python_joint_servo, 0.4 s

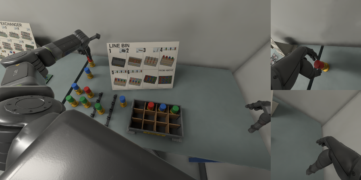R joints 64 78 -72 123 -127 61 -128, 426 -327 1026, 0 0 -100, 100 1 0, 96, tips 15 -12 123, 21 106 124, 4 106 125, -13 107 122, -28 104 102. L joints 50 68 -57 66 44 -63 70, 477 655 942, 0 0 -100, -44 -90 0, 38, tips 15 -20 124, 23 -73 125, 7 -73 125, -10 -41 66, -22 -39 59. Torso joints 395. Base. Head 28 56. Camera 54 34 1475, 49 26 -83, 47 -88 0
right.servo_j([1.110, 1.362, -1.252, 2.139, -2.212, 1.063, -2.238])
right.gripper.move(0.096)
right.move_thumb(0.015, -0.012, 0.123)
right.move_index(0.021, 0.106, 0.124)
right.move_middle(0.004, 0.106, 0.125)
right.move_ring(-0.013, 0.107, 0.122)
right.move_little(-0.028, 0.104, 0.102)
left.servo_j([0.873, 1.186, -0.996, 1.148, 0.772, -1.103, 1.216])
left.gripper.move(0.038)
left.move_thumb(0.015, -0.020, 0.124)
left.move_index(0.023, -0.073, 0.125)
left.move_middle(0.007, -0.073, 0.125)
left.move_ring(-0.010, -0.041, 0.066)
left.move_little(-0.022, -0.039, 0.059)
torso.move(0.395)
base.move(0.000, 0.000, 0.000)
head.move(0.488, 0.976)

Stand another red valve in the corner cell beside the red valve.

left.servo_j([0.854, 1.175, -0.999, 1.129, 0.763, -1.077, 1.228])
left.move_thumb(0.015, -0.019, 0.124)
left.move_index(0.024, -0.073, 0.125)
left.move_little(-0.021, -0.039, 0.059)
